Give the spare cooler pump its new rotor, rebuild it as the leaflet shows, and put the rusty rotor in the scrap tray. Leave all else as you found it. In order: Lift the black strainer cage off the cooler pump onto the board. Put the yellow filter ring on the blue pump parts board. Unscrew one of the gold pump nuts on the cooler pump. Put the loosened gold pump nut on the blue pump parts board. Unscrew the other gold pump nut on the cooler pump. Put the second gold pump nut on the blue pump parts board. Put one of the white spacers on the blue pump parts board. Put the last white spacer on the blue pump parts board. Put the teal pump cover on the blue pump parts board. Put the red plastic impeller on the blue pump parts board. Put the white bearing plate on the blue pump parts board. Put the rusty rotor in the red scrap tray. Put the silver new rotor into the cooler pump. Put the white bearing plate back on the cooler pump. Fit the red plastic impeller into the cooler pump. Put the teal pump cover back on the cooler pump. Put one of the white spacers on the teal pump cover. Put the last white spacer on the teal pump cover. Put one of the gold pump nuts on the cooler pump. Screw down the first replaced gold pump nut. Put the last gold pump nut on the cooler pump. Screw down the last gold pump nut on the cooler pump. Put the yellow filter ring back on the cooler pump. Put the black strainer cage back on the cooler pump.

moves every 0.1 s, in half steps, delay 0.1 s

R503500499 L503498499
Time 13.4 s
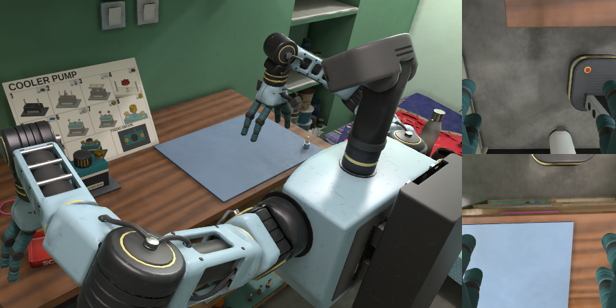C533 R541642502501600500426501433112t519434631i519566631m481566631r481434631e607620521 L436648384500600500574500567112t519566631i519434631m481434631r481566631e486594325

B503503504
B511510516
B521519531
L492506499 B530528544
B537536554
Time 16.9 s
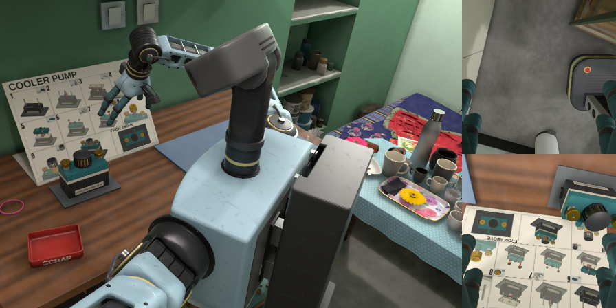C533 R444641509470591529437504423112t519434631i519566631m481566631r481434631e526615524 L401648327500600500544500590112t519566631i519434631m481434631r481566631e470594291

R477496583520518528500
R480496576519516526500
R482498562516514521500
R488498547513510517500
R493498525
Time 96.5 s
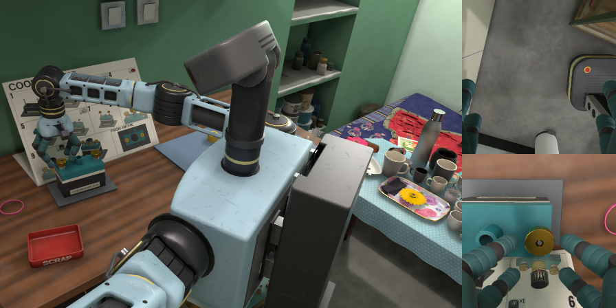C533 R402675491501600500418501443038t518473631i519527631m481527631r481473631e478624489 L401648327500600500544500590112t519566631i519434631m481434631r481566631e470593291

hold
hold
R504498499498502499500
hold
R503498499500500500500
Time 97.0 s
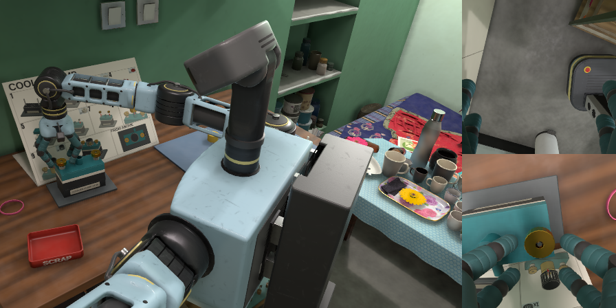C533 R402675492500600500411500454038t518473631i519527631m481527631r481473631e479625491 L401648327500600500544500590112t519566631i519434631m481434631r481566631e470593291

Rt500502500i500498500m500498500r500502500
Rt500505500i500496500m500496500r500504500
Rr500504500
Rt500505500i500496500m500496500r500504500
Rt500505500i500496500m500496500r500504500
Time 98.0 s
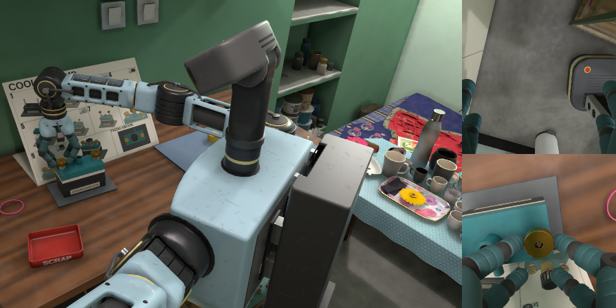C533 R402675492500600500411500454024t518480631i519520631m481519631r481482631e479625490 L401648327500600500544500590112t519566631i519434631m481434631r481566631e470593291

Rt500499500m500496500r500504500
Rm500496500r500504500
Rm500496500r500504500
Rt500503500i500495499m500496499r500504499
Rt500501500i500498500m500499500r500501500
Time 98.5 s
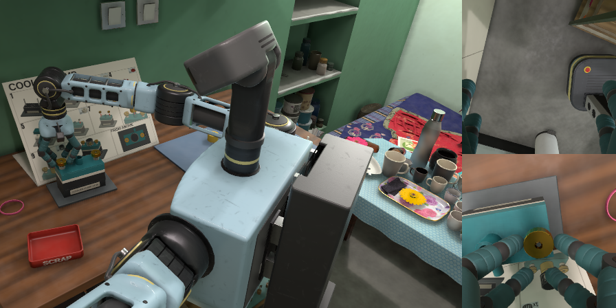C533 R402675492500600500411500454027t518479631i519521631m481513631r481487631e479625490 L401648327500600500544500590112t519566631i519434631m481434631r481566631e470593291

R502500501500498500500t500504500i500496500m500496500r500504500
R502498501500492500500t500499501i500501501m500497501r500503501
R503498499503484499500t500499500i500501500m500496500
R501500498502478501500m500496500r500504500
R499500497500472500500m500495500r500505500
R499500497500470500500
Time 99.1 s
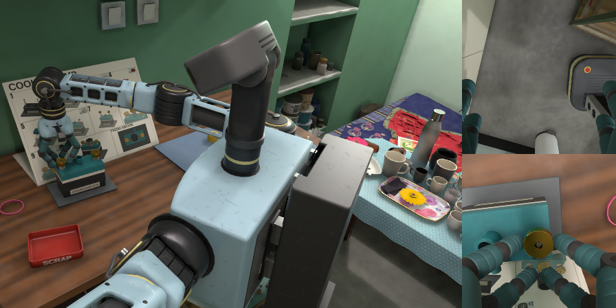C533 R402675491501600501415501447026t518479631i519521631m481509631r481492631e478625489 L401648327500600500544500590112t519566631i519434631m481434631r481566631e470593291

R499498497500468500500t500505499i500493498m500495497r500506497
R501498498500468500500t500503500i500497500m500497499r500503499
R501498496500468500500t500504501i500499501m500497500
R501498496500470500500t500502500i500495499m500494498r500506498
R501500496500470500500t500508497i500486495m500485493r500515493
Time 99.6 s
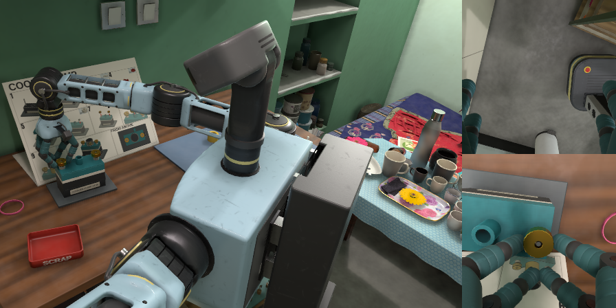C533 R401675491501600501431501428022t518481631i519519631m481507631r481494631e477624487 L401648327500600500544500590112t519566631i519434631m481434631r481566631e470593291

R499500496500468500500t500513494i500478490m500478487r500522487
R499500496500468500500i500478490m500478487r500522487
R501498496500468500500t500514495i500478491m500477487r500523487
R501498496500468500500
R501498496500468500500
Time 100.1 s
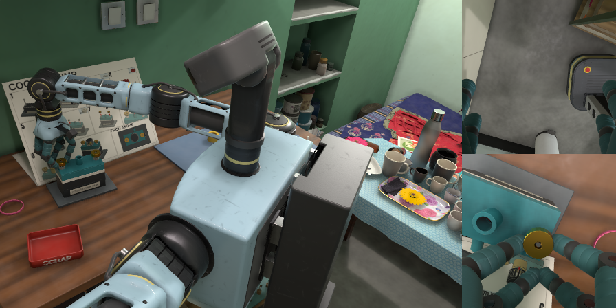C533 R400675490501600501450501413019t518483630i519517630m481505631r481495631e476624486 L401648327500600500544500590112t519566631i519434631m481434631r481566631e470593291

R501498496499472502500
R503498497499476502500
R503498499500484500500
hold
hold
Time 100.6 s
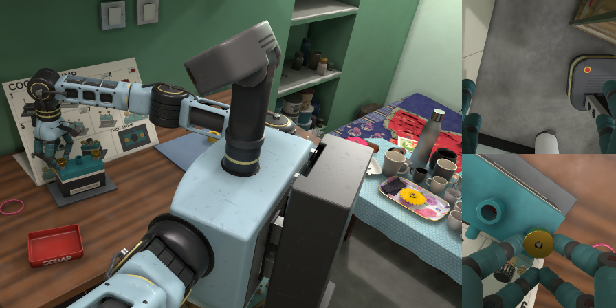C533 R400675489500600501469501405018t518483630i519517631m481505631r481495631e476624485 L401648327500600500544500590112t519566631i519434631m481434631r481566631e470593291

hold
hold
R504498499500492500500
R503498497500482500500
R504498495500470500500
R502498494500460500500
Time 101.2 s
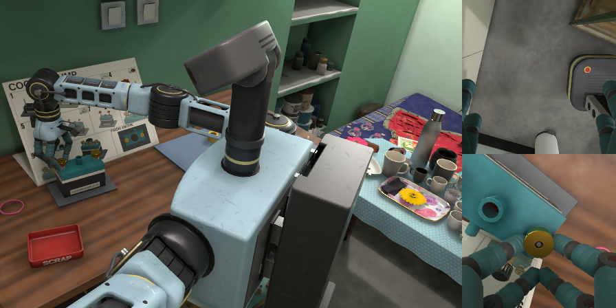C533 R400675489501600501474501403018t518483630i519517631m481505631r481495631e476624484 L401648327500600500544500590112t519566631i519434631m481434631r481566631e470593291

R503498492500456500500
R505498493500454500500
R505498493500454500500
R505498493500454500500
R505498493500454500500
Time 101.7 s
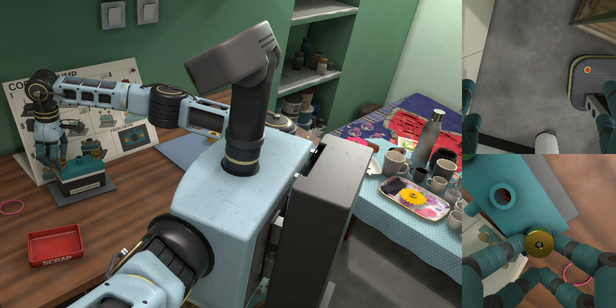C533 R400675488500600501507501400018t518483630i519517631m481505631r481495631e476624484 L401648327500600500544500590112t519566631i519434631m481434631r481566631e470593291

R506498494499454502500
R506498494499454502500
R506498494500454500500
R508498494500454500500t500513495i500477490
R508498494500454500500
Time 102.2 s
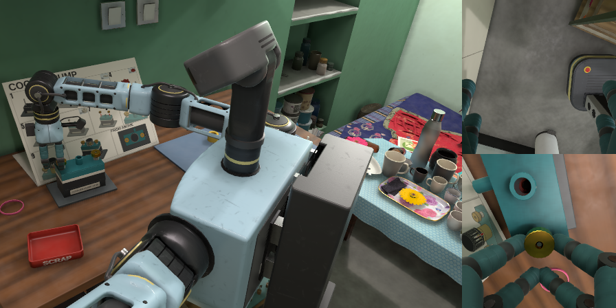C533 R400675486500600501541501409018t518483630i519518631m481505631r481495631e477624486 L401648327500600500544500590112t519566631i519434631m481434631r481566631e470593291

R508498494500454500500
R508498496500454500500
R510498497500454500500
R510498497500454500500
R510498497500454500500
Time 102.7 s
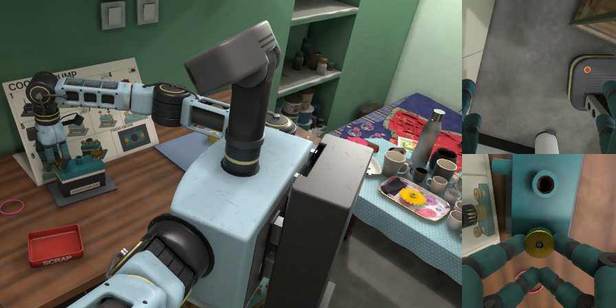C533 R401675485499600501571501429018t518483630i519518631m481505631r481495631e478624488 L401648327500600500544500590112t519566631i519434631m481434631r481566631e470593291

R511498498500454500500
R511498498500454500500
R511498500500454500500
R511498500500454500500
R511498500500454500500
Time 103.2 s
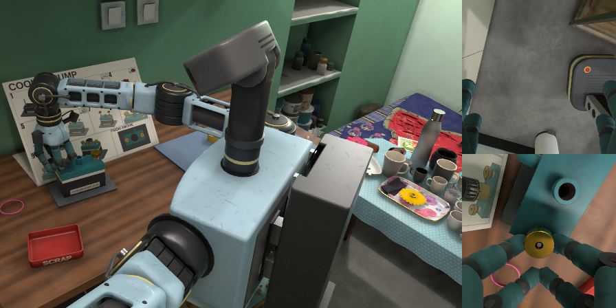C533 R402675484499600501591501459018t518483630i519518631m481505631r481495631e479624490 L401648327500600500544500590112t519566631i519434631m481434631r481566631e470593291

R511498500500454500500
R511498500500454500500
R510498501500454500500
R512498502500454500500
R512498502500454500500
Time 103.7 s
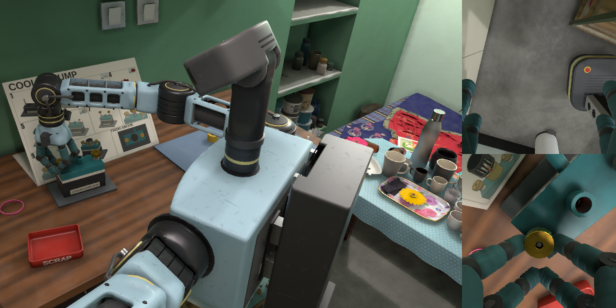C533 R404675483499600500600501493018t518483630i519518631m481505631r481495631e480624492 L401648327500600500544500590112t519566631i519434631m481434631r481566631e470593291

R511500504500454500500
R511500504500454500500
R511500504500454500500
R511500506500454500500
R511498506500454500500
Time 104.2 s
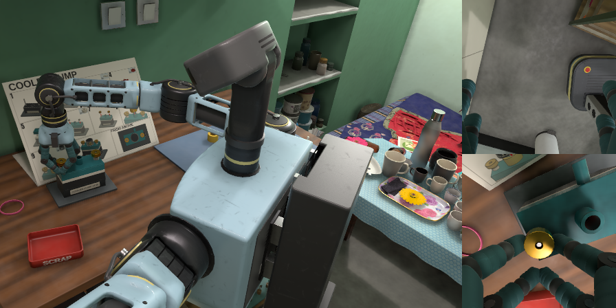C533 R405675483499600500596501529018t518483630i519517631m481505631r481495631e482625495 L401648327500600500544500590112t519566631i519434631m481434631r481566631e470593291

R509498505500454500500
R509498505500454500500
R508498507500454500500
R508498507500454500500
R508498507500454500500
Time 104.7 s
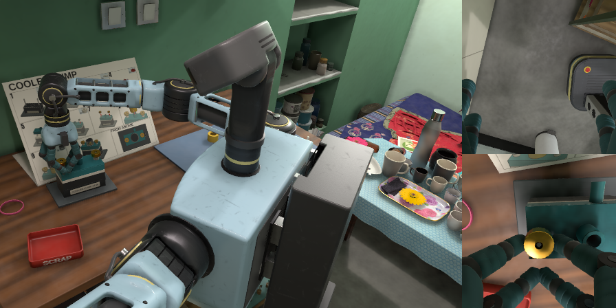C533 R407675484499600500579500561018t518483630i519517631m481505631r481495631e483624497 L401648327500600500544500590112t519566631i519434631m481434631r481566631e470593291

R508498507500456500500
R506498506500462500500
R506498506500470500500
hold
R503498503
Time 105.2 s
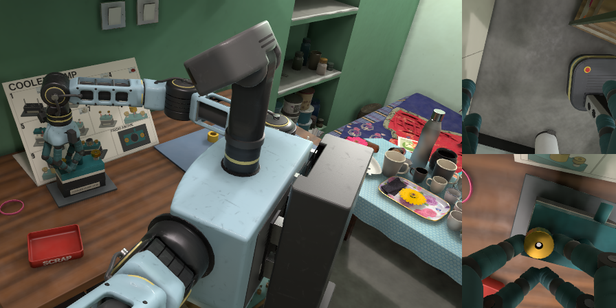C533 R408675485500600500556500583018t518483630i519517631m481505631r481495631e484624498 L401648327500600500544500590112t519566631i519434631m481434631r481566631e470593291

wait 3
Rt500507497i501488495m500488494r500512494
Rt500501500i500501500m500501500r500501500
Rt500498500i500502500m500502500r500498500
Rt500496500i500504500m500504500r500496500
Rt500490500i500510500m500515500r500484500
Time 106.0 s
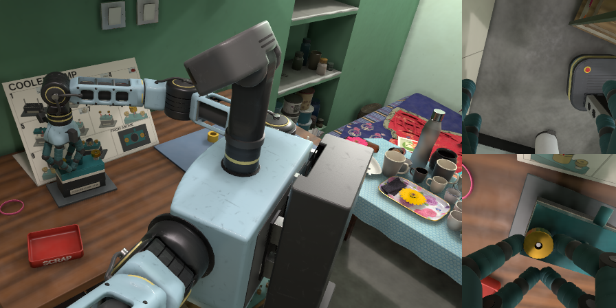C533 R408675485500600500554500584023t518481631i519519631m481508632r481493632e484624498 L401648327500600500544500590112t519566631i519434631m481434631r481566631e470593291

Rt500488500i500511500m500518500r500481500
Rt500494500i500505500
Rt500501500
Ri500498500
hold
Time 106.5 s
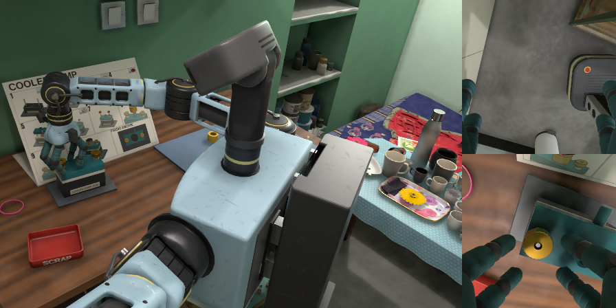C533 R408675485500600500554500584039t518472631i519527631m481525632r481475632e484624498 L401648327500600500544500590112t519566631i519434631m481434631r481566631e470593291

R503500499500510500500
R501500496500530500500
R496498492500558500500
R493498491499586502500
R489498490499606502500
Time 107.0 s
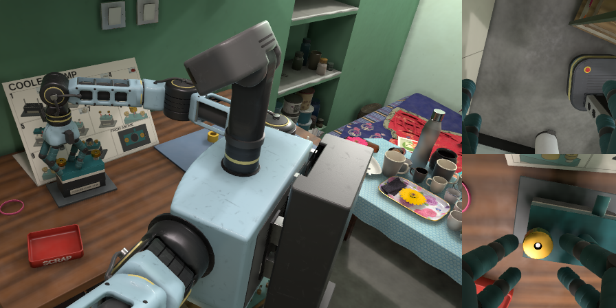C533 R407675485500600500567500574036t518474631i519526631m481526632r481474632e483624497 L401648327500600500544500590112t519566631i519434631m481434631r481566631e470593291

R487500493500614500500
R485500495500616500500
R484498498502618501500
R485498501502618501500
R485498505502618501500
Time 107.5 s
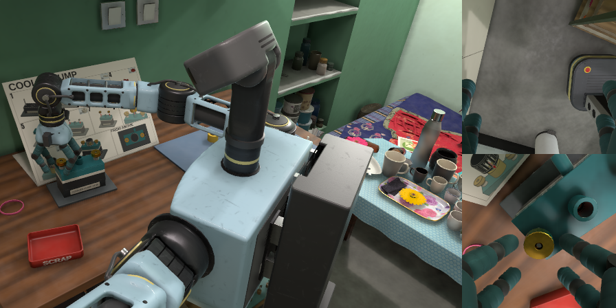C533 R404675483500600500599500488036t518474631i519526631m481526631r481474632e480624492 L401648327500600500544500590112t519566631i519434631m481434631r481566631e470593291

R487498508499618502500
R487498512499618502500
R490500516499618502500
R494500517502618501500
R498500518502618501500
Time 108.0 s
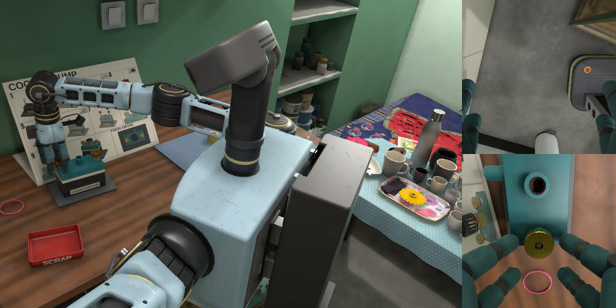C533 R400675486500600500551500414036t518474631i519526631m481526631r481474632e477624487 L401648327500600500544500590112t519566631i519434631m481434631r481566631e470593291

R500498519500618500500
R504498518499618502500
R508498520500618500500
R510498519500618500500
R514498515500618500500
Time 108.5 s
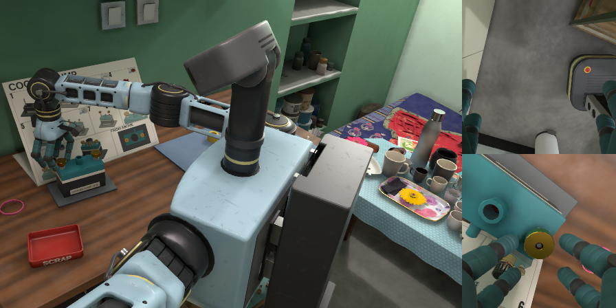C533 R400675489501600501463501407036t518474631i519526631m481526631r481474632e477623486 L401648327500600500544500590112t519566631i519434631m481434631r481566631e470593291

R514498514500606500500e509512518 Le496502501
R513500511499586502500
R511500506500560500500
hold
R506498502500512500500
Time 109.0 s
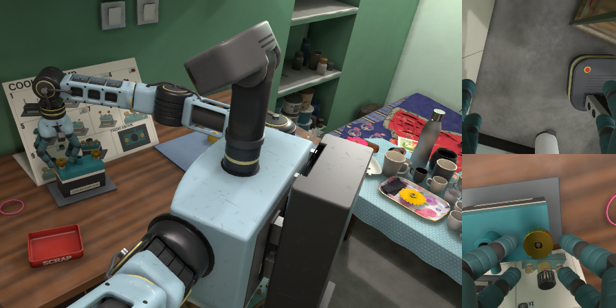C533 R402675491501600500414501449036t518474631i519526631m481526631r481474632e478625489 L401648327500600500544500590112t519566631i519434631m481434631r481566631e470593291

hold
hold
hold
R504500499
Rt500504500i500495500m500494499r500506499
hold
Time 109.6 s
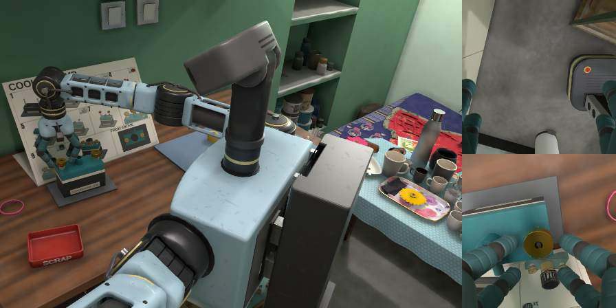C533 R402675492501600500411501454036t518474631i519526631m481526631r481474632e479625490 L401648327500600500544500590112t519566631i519434631m481434631r481566631e470593291

Rt500504500i500495500m500494500r500506500
Rt500504500i500495500m500495500r500505500
Rt500504500i500495500m500496500r500505500
Rt500504500i500495500m500495500r500505500
Rt500499500i500499500m500495500r500505500
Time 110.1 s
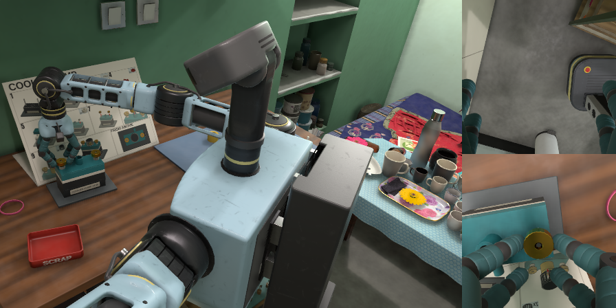C533 R402675491501600500411501454023t518480631i519519631m481518631r481482631e479625490 L401648327500600500544500590112t519566631i519434631m481434631r481566631e470593291

Rt500499500m500495500r500505500
R504498501500498500500m500495500r500505500
R502500501500490500500m500495500r500505500
R501500498500478500500m500495500r500505500
R499500497500464500500m500495500r500505500
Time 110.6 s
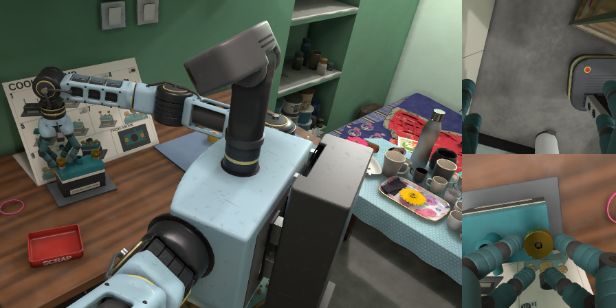C533 R402675491501600500413501451024t518479631i519520631m481511631r481489631e479625490 L401648327500600500544500590112t519566631i519434631m481434631r481566631e470593291

R498498495500452500500m500495500r500505500
R498498495500444500500m500495500r500505500
R498498493500442500500t500503499i500495498m500497498r500503498
R498498493500440500500t500507498i500489496m500492495r500509495
R498498493499442502500t500511497i500482494m500485492r500515492
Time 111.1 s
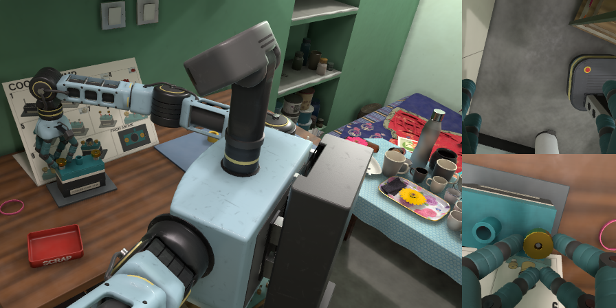C533 R401675490501600501438501421022t518480631i519519631m481507631r481493631e477625487 L401648327500600500544500590112t519566631i519434631m481434631r481566631e470593291

R498498493499442502500r500515492
R501498492500442500500t500510497i500483494
R501498492500440500500m500486493
R501498492500440500500
R503498492500442500500
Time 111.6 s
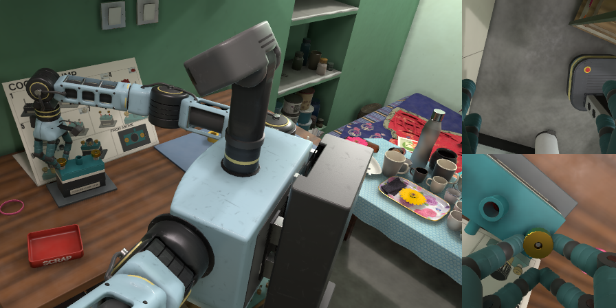C533 R400675489501600501475501403019t518482630i519517631m481506630r481495630e476624485 L401648327500600500544500590112t519566631i519434631m481434631r481566631e470593291

R503498492500442500500
R505498491500442500500
R505498491500440500500
R507498492500440500500
R507498492500442500500
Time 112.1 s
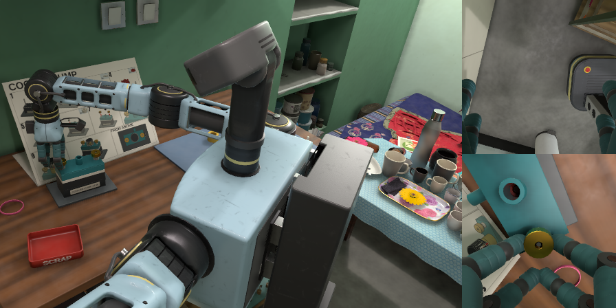C533 R400675487500600501525501403019t518482630i519517631m481506630r481495630e476624485 L401648327500600500544500590112t519566631i519434631m481434631r481566631e470593291

R509498493500442500500
R509498493500442500500
R509498493500442500500
R511498493500442500500
R510498495500440500500
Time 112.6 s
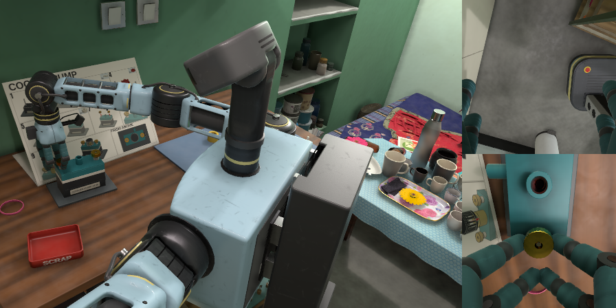C533 R401675485500600501565501424019t518482630i519517631m481506630r481495630e477624487 L401648327500600500544500590112t519566631i519434631m481434631r481566631e470593291

R510498495500440500500
R512496496500442500500
R511496498500442500500
R511498498500442500500
R513498498500442500500
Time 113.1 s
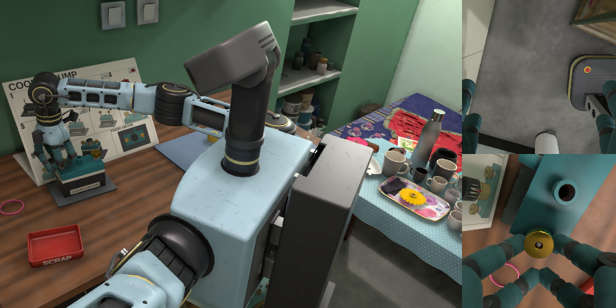C533 R402675484500600501592501461019t518483630i519518631m481506630r481495630e479625490 L401648327500600500544500590112t519566631i519434631m481434631r481566631e470593291

R513498498500442500500
R513498500498440499500
R513496500498440499500
R515496501500442500500
R514498503500442500500
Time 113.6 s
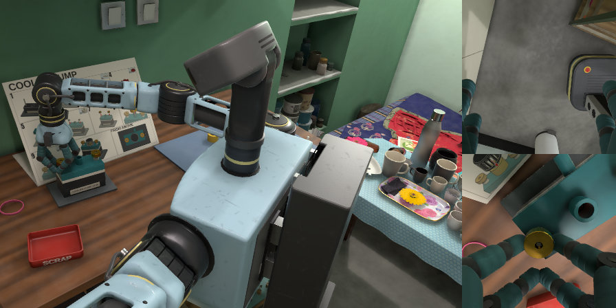C533 R404675483500600500600500506019t518482630i519517631m481506630r481495630e480625493 L401648327500600500544500590112t519566631i519434631m481434631r481566631e470593291

R512498502500442500500
R511496504500442500500
R511496504500442500500
R511498506500440500500
R511498506500440500500
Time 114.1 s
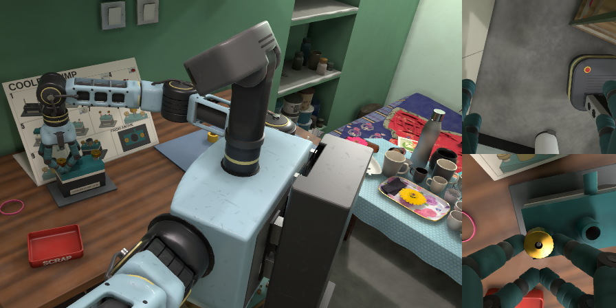C533 R406675484500600500587500549019t518482631i519517631m481506630r481495630e482625495 L401648327500600500544500590112t519566631i519434631m481434631r481566631e470593291

R511498506500442500500
R510498508500444500500
R508498507500452500500
R507498505500462500500
R505498504500478500500
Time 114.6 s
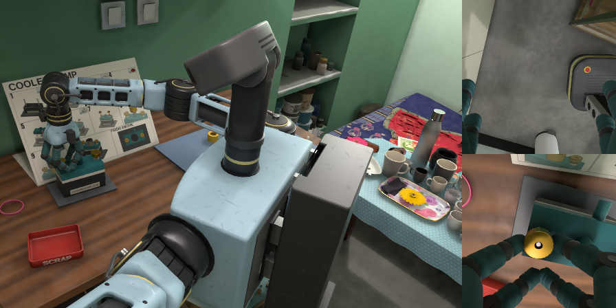C533 R408675485500600500559500580019t518482631i519517631m481506630r481495630e484625498 L401648327500600500544500590112t519566631i519434631m481434631r481566631e470593291

hold
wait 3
Rt500504499i500491497m500493497r500507497
Rt500501500i500501500m500499500r500499500
Rt500498500i500502500m500502500r500498500
Rt500496500i500504500m500504500r500496500
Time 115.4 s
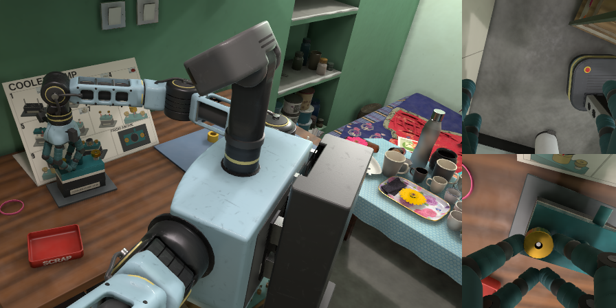C533 R408675485500600500554500584021t518481631i519519631m481506631r481493631e484625498 L401648327500600500544500590112t519566631i519434631m481434631r481566631e470593291

R504498501t500489500i500510500m500516500r500485500
Rm500517500r500483500
Rt500496500i500504499m500515500r500485500
Rt500501500m500508500
R503500499500510500500i500499500
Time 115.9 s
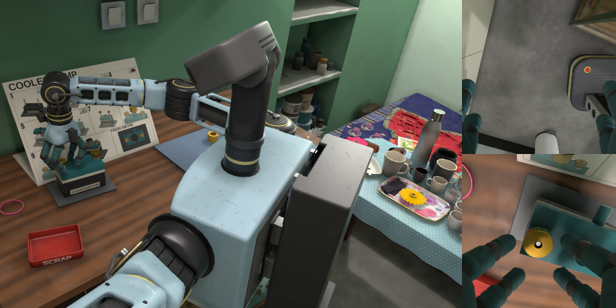C533 R408675485500600500554500584039t518472631i519527631m481523631r481477631e484625498 L401648327500600500544500590112t519566631i519434631m481434631r481566631e470593291

R499500496500530500500
R496498492499558502500
R493498491499586502500
R488498492499606502500m500501500
R486500493500614500500
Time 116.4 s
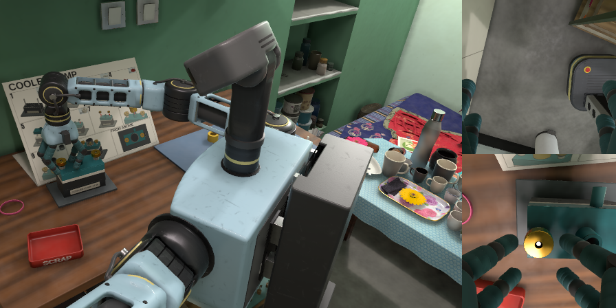C533 R407675484499600500582500557037t518474631i519526631m481525631r481474631e483625497 L401648327500600500544500590112t519566631i519434631m481434631r481566631e470593291

R485500495500618500500
R484500498500618500500
R484498503502618501500
R485498507502618501500
R488498511501618503500
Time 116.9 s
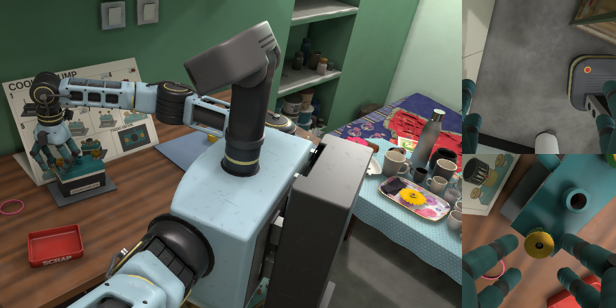C533 R403675484500600501595500470037t518474631i519526631m481526631r481474631e479624491 L401648327500600500544500590112t519566631i519434631m481434631r481566631e470593291

R490500511499618502500
R491500514499618502500
R493500514500618500500
R496500518502618501500
R500498519502616501500
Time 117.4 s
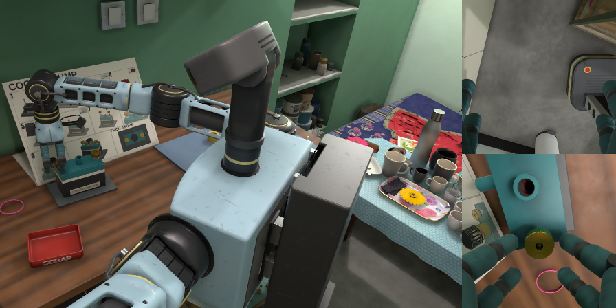C533 R400675486500600501534500406037t518474631i519526631m481526631r481474631e477624486 L401648327500600500544500590112t519566631i519434631m481434631r481566631e470593291

R503498520501616503500
R508498520499618502500
R510500519499618502500
R514500515500618500500
R514500514500606500500
